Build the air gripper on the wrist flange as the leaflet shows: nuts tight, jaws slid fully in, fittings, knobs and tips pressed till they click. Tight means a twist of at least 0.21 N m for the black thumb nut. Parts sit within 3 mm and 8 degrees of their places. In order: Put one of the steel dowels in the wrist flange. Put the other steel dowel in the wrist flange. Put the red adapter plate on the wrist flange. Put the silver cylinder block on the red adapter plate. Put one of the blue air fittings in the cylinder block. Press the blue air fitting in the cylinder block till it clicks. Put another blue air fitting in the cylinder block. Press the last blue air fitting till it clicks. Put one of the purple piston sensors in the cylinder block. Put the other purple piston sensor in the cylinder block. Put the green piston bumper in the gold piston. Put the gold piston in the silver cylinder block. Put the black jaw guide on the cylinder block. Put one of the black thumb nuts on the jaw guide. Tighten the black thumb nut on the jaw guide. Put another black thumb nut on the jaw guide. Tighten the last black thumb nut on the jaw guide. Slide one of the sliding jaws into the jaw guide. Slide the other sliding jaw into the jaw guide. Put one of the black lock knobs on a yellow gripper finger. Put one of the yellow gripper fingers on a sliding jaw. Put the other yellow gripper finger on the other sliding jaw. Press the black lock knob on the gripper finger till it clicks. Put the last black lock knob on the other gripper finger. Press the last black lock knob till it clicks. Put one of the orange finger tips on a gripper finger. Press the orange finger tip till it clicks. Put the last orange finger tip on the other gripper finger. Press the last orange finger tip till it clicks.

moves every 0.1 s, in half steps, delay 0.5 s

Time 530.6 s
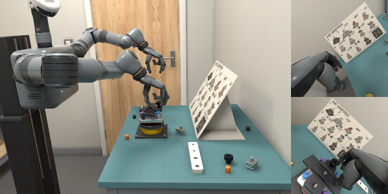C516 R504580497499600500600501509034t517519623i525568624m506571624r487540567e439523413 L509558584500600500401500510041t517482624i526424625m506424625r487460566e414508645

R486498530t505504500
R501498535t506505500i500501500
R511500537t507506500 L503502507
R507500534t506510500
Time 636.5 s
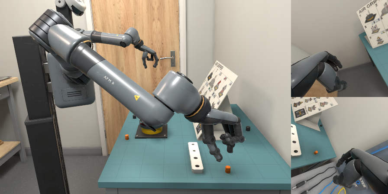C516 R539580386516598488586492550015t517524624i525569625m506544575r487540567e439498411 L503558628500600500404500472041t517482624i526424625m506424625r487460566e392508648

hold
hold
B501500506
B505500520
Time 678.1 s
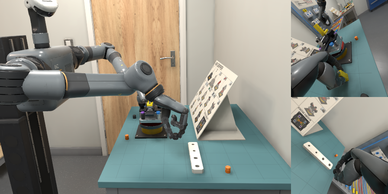C516 R518584428498599483600500493003t517533623i525559625m506545564r486543556e416526392 L491603537500600499457501590006t517470623i525440625m506456575r487460566e437532633

Lm500500497r500500497
hold
Lt505484495m500500497r500499497
L500492500
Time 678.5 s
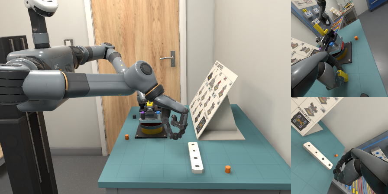C516 R518584428498599483600500493003t517533623i525559625m506545564r486543556e416526392 L491603537500600499457501590003t515468623i525441624m506456571r487459562e437532633

L500478500500498500500
L500458500500492500500m500500497r500499499
L498438500500482500500
L498426498500472500500e487464504
L500424498500466500500e487466504
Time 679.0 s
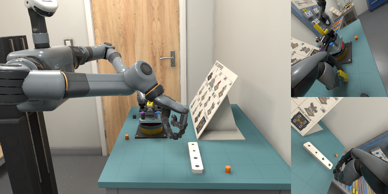C516 R518584428498599483600500493003t517533623i525559625m506545564r486543556e416526392 L491603537500600499457501590003t515468623i525441624m506456567r487459558e436531633

L499436494502470500500e495512505
Re500500500 L499456494502478500500e502570502
L501470496500482500500e502604498
L502476500500484500500e504612489
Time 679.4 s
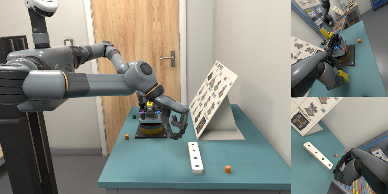C516 R518584428498599483600500493003t517533623i525559625m506545564r486543556e416526392 L491593537500600499449501586003t516468623i525441624m506456564r487458557e434526634

L502474500500484500500e509616473
R500500500 L500464498502478500500e518638449
L501452494502470500500e532642421
L502446490502464500500e546598415
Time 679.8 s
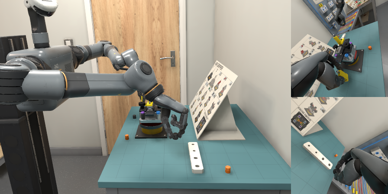C516 R517584428498599483600500493003t517533623i525559625m506545564r486543556e415526392 L491581536500600500433500574003t516468623i525441624m506456563r487458557e434536635

L503446486502464500500e556532434
Rt504520493 L504444480502464500500e563490451
R498498500 L505444475502464500500t506484495m500499500r500499499e569458463
L508448469502464498500e567436471
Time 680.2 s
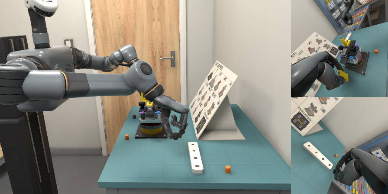C516 R518583429499599483600500493003t517533623i525559625m506545564r486543556e416526392 L492574536500600499422501563003t516468623i525441624m506456563r486458557e437564625

L509454463502464498500e565420472
L513466454500462500500e560418465
L517478444500462500500e558416457
L519492436500464500500e552424445
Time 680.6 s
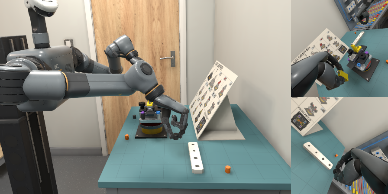C516 R518584429498599483600500493002t516533623i525559625m506545564r486543556e416526392 L492562533500600499408500539003t516468623i525441624m506456563r486458557e449564613

Rt507520493 L520504431500464500500e546434436
L519520436498468500500e534444444
Re502496500 L513536454498474500500e522452462
L507542475498482500500e510464482
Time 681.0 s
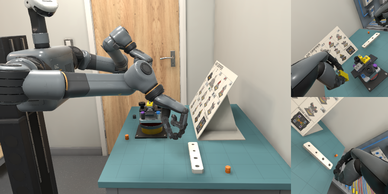C516 R518583428499599483600500493002t515533623i525559625m506545564r486543556e416526392 L495554524500600500401500512004t518469623i525441624m506455563r486457556e463547605

L502536492e502472498
L500524502498498500500e498484508
R502500502
Lt503483495
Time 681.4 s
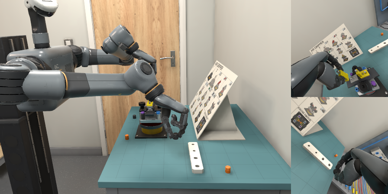C516 R517584428498599483600500493002t516533623i525559625m506545564r486543556e416526392 L499556511500600501401500487004t518469623i525441624m506455563r486457556e470535594

L500500500
R498498498
L498502498502500498500
L498504498503500496500e503488496
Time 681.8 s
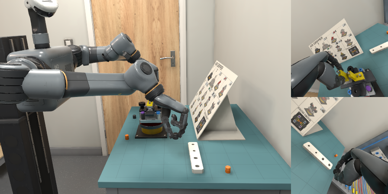C516 R518583429498599483600500493002t516533623i525559625m506545564r486543556e416525392 L500563509500600500402500481004t518469623i525441624m506455563r486457556e470531594

L500506498503498496500e502484498
hold
L500502500500500500500
hold
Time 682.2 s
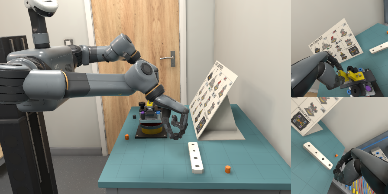C516 R518583428498599483600500493002t516533623i525559625m506545564r486543556e416525392 L500563509500600500402500481004t517469623i525441624m506455563r486457556e470531594

hold
hold
L500500502500498500500e499486504
Le499484504
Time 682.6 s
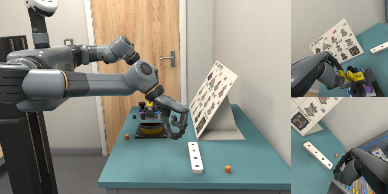C516 R518584428498599483600500493002t516533623i525559625m506545564r486543556e416525392 L500564508502600502402503480004t517469623i525441624m506455563r486457556e470529594

L498500500e499482504
L498504500e498480500
Le498482500
Le498484500
L500500502e497482504
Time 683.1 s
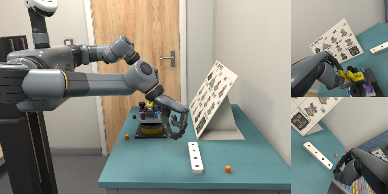C516 R518583428498599483600500493002t516533623i525559625m506545564r486543556e416525392 L500564509502600502402503480004t517469623i525441624m506455563r486457556e470527594

L500504502e498488502
Le500496502
L500502500
L500502500
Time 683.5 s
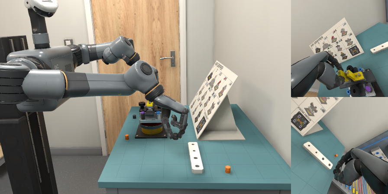C516 R518583428498599483600500493002t516533623i525559625m506545564r486543556e416525392 L500565508502600502402503480004t517469623i525441624m506455563r486457556e470523594

hold
hold
hold
L500500500500498500500
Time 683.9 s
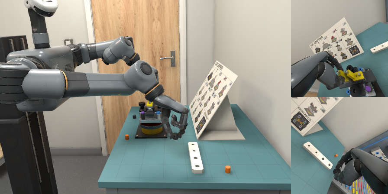C516 R518583428498599483600500493002t516533623i525559625m506545564r486543556e416525392 L500565509502600502402502480004t517469623i525441624m506455563r486457556e470522595

R500500500
L500504498
L498506498
L498508500
L500508502
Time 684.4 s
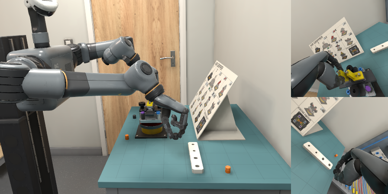C516 R518583428498599483600500493002t516533623i525559625m506545564r486543556e416525392 L500565509502600502402502479004t517469623i525441624m506455563r486457556e470522594

L500510502
L500510500
L500508500
L500508500
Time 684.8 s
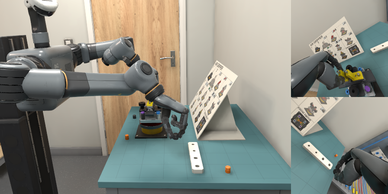C516 R518584428498599483600500493002t516533623i525559625m506545564r486543556e416525392 L500567508502600502402503479004t517469623i525441624m506455563r486457556e470522594

L500506500
hold
hold
L500502500t502488497i499512496
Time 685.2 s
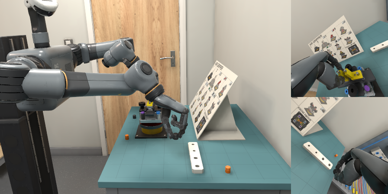C516 R518584428498599483600500493002t516533623i525559625m506545564r486543556e416525392 L500569508502600502402502479004t517469623i525441624m506455563r486457556e470523594

Lt501497499i500503499
Lt500501500i500499500
Lt500501500i500499500
Lt500502500i500499500
Lt500502500i500498500
Lt500503500i500497500
hold
Li500497500m500501505r500502504
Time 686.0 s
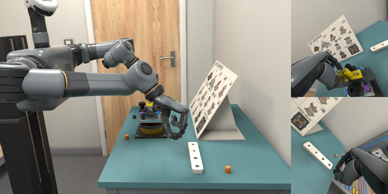C516 R518584428498599483600500493002t516533623i525559625m506545564r486543556e416525392 L500569508502600502402502479006t516470623i525439625m506455563r486457556e470524594

Lm500500506r500501505
Lt501500500m500500506r500501505
Li500499500m500500506r500501505
Lm500501505r500501505
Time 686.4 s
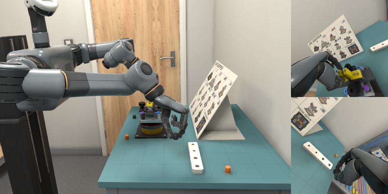C516 R518584428498599483600500493002t516533623i525559625m506545564r486543556e416525392 L500570508502600502402502479011t516473623i525436625m506455563r486457556e470524594

Rt507520493i498480491 Lm500501504r500501504
Lm500500502
R499498504 L500496500
R495496513500502500500 L500480500r500500501
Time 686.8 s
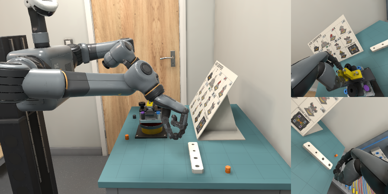C516 R518584428498599483600500493002t516533623i525559625m506545564r486543556e416525392 L500569508502600502402502479012t517473623i525434625m506456571r487459562e470524594

R493490527 L500460502
R487484544500502500500 L500438508500500502500e492460509
R482478560 L502426519e482436519
R478472577500504502500 L504426550e468444547
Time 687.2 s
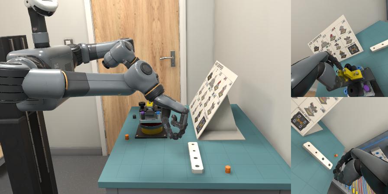C516 R518583429498599483600500493003t517533624i525559625m506545564r486543556e416525392 L500569508502600502402502479012t517473623i525434625m506456575r487460566e470524594

R476468587500506502500 L508436581e457468573
R475466595500506500500 L512452602498500502500e444484587
R474466597500508500500 L513464609e433486589
R473468595500508502500 L513470609
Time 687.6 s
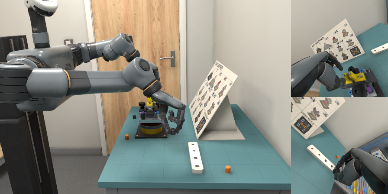C516 R515580437498599483600500492003t518533624i525559625m506545564r486543556e418525393 L500558510501600502402502479012t517473623i525434625m506456575r487459567e468516596

R473466593500508502500 L513468607
R473466593500508500500 L513468607
R473466595500508500500 L511468606500500502500
R473466595500508500500e565492562 L511470608
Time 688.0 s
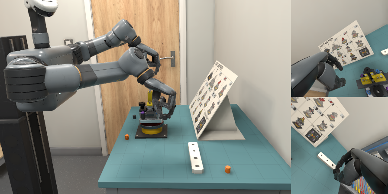C516 R510573457497599484599501487003t518533624i525559625m506545564r486543556e428526397 L503547530501600500402501479012t517473623i525434625m506456575r487459567e456510613

R473468593500506500500e558472565 L513470607
R475478585500504500500e545450560 L513474598500498500500
R480494569500504502500e534450554 L509484586
R491522537e518480530 L506508562
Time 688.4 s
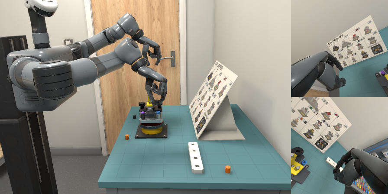C516 R504566477496599484598501481003t518533624i525559625m506545564r486543556e441527407 L505540553500600500402500479012t517473623i525434625m506456575r487459567e439509628

R500542510502502500500e507510507 L505526538
R502544498t504520493i498481491e502518500 L504522513
R501532496 L502506500
R500516498 L500500500500500500500
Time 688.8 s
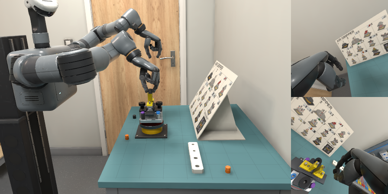C516 R499562495495598483597501476003t518533624i525559625m506545564r486543556e452519420 L508535574500600500402500478012t517473623i525434625m506456575r487459567e422506635

R500504500
hold
R500500502
hold
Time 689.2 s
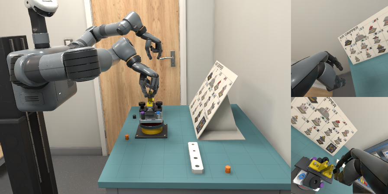C516 R499570496494599484597502475003t517533623i525559624m506545564r486543556e453521421 L509538579500600500402500478012t517473623i525434625m506456575r487459567e418506636

hold
hold
L500500498
hold
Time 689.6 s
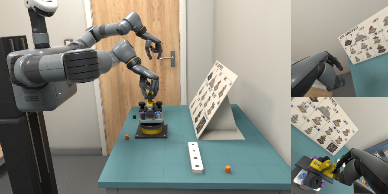C516 R498570496494599484597502476003t516533623i525559624m506545564r486543556e453521421 L509538579500600500402500478012t517473623i525434625m506456575r487459567e418506636

hold
hold
R497504504498500500500
R495506505495500497500
R497506504
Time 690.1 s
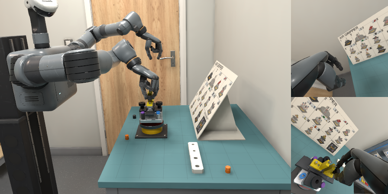C516 R499570496494599484597502476003t516533623i525559624m506545564r486543556e453521421 L509539579500600500402500478012t517473623i525434625m506456575r487459567e419506636

R500502502
hold
hold
R498500500
hold
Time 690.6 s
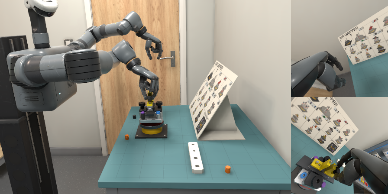C516 R498571497496598482597500476003t516533623i525559624m506545564r486543556e454522422 L509539579500600500402500478012t517473623i525434625m506456575r487459567e418506636

R498502502
hold
hold
R500502500
hold
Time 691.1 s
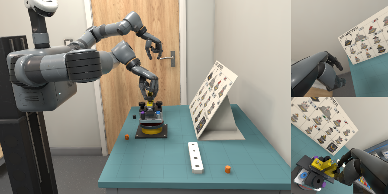C516 R498571497496598482597500476003t516533623i525559624m506545564r486543556e454522422 L509539579500600500402500478012t517473623i525434625m506456575r487459567e418506636

R500504500
hold
R500504500
hold
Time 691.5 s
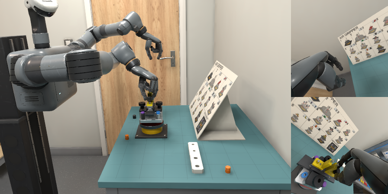C516 R498572497496598482597500476003t516533623i525559624m506545564r486543556e454522422 L509539579500600500402500478012t517473623i525434625m506456575r487459567e418506636

R500506500
R500510502
R500512502
R500510500t506520493
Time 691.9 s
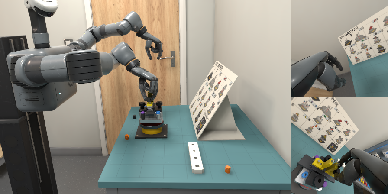C516 R498572497496598482597500476002t516533623i525559624m506545564r486543556e454522422 L509539579500600500402500478012t517473623i525434625m506456575r487459567e418506636

hold
R500500500
hold
R498500502
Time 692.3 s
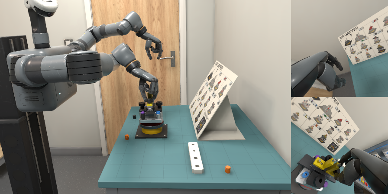C516 R498574497496598482597500476002t516533623i525559624m506545564r486543556e454523422 L509539579500600500402500478012t517473623i525434625m506456575r487459567e418506636

hold
hold
R500500500
Ri499482492
Rt503509497i499491497
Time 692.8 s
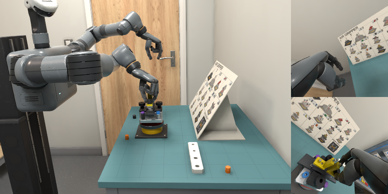C516 R498575497496598482597500476002t516533623i525559624m506545564r486543556e454523422 L509539579500600500402500478012t517473623i525434625m506456575r487459567e419506636

Rt500499500i500501500
hold
Rt500499500i500501500
Rt500498500i500501500
R498500500t500497500i500503500
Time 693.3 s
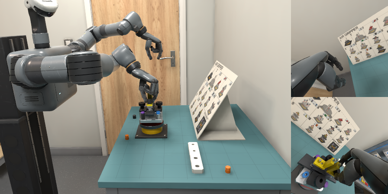C516 R498574497496598482597500476002t516533623i525559624m506545564r486543556e454523422 L509539579500600500402500478012t517473623i525434625m506456575r487459567e418506636

Rt500496500i500504500
Rt500498500i500502500
Rt501498500m500499504r500499503
Rm500500506r500498506
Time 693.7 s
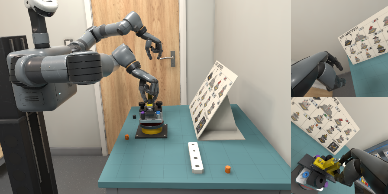C516 R498574497496598482597500476006t516531623i525562625m506545564r486543556e454523422 L509539579500600500402500478012t517473623i525434625m506456575r487459567e418506636

R500494500i500501500m500500506r500497507
R500488500m500500506r500499506
R500480500m500500505r500500504
R500474500m500500504r500501503e498476502
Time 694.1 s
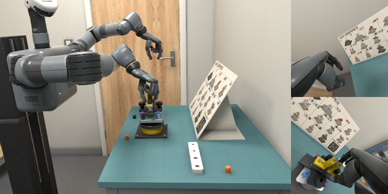C516 R498575497496598482597500476011t516528623i525565625m506545564r486543556e454523422 L509539579500600500402500478012t517473623i525434625m506456575r487459567e418506636

R500478500m500500502r500500502e498476502
Re498486500
hold
R500500500
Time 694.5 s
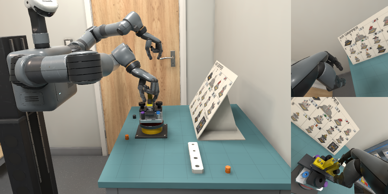C516 R498573497496598482597500476012t516527623i525566625m506544572r487540564e454522422 L509539579500600500402500478012t517473623i525434625m506456575r487459567e418506636

hold
Rt500505500i499496500
hold
hold
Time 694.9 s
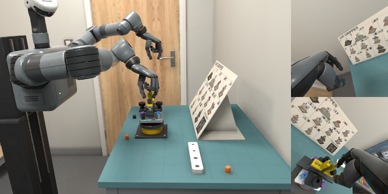C516 R498569497496598482597500476012t516527623i525566625m506544575r487540567e453519422 L509539579500600500402500478012t517473623i525434625m506456575r487459567e418506636

Rt500504500i499496500
Rt500504500i499496500
Rt500504500i499496500
Rt500504500i499495500
Rt500504500
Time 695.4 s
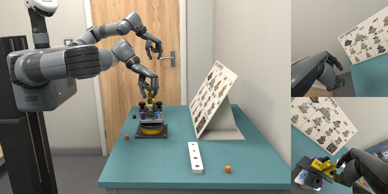C516 R498569497496598482597500476006t517531623i525562625m506544575r487540567e454519422 L509539579500600500402500478012t517473623i525434625m506456575r487459567e418506636

Rt500504500i499495500
Rt500504500i499495500
Rt500504500
R502500502t501504499i500495498
